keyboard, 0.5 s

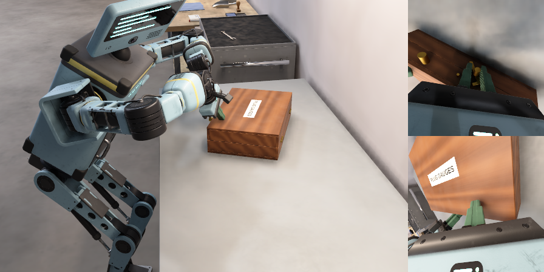R 36 681 1437, 37 82 45, -22 55 -81, 0. L 25 742 1597, 34 85 -41, 26 33 91, 19. Base. Camera 794, -2 47 88, 100 4 0

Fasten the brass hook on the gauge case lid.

R> f1 w1 L> s1 i2 l1 x1
